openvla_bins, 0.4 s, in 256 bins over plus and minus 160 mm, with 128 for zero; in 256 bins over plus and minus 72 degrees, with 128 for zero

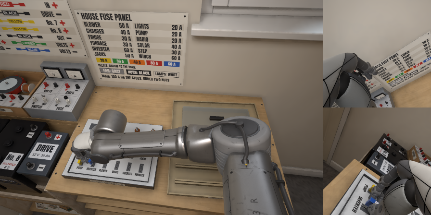R -257 185 695, -3 66 75, -99 -12 7, 2, tips 17 40 134, 25 59 135, 7 58 136, -11 47 60. L -244 -268 359, 3 65 76, -2 76 -65, 104, tips 9 10 133, 25 -112 135, 7 -113 135, -11 -113 131. Base. Camera 711, -3 -65 -76

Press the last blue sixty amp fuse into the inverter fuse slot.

127 129 128 131 124 124 0 127 128 128 128 128 128 128 128 128 128 128 128 128 128 128 128 128 128 255 128 128 128 128 128 128 128 128 128 128 128 128 128 128 128
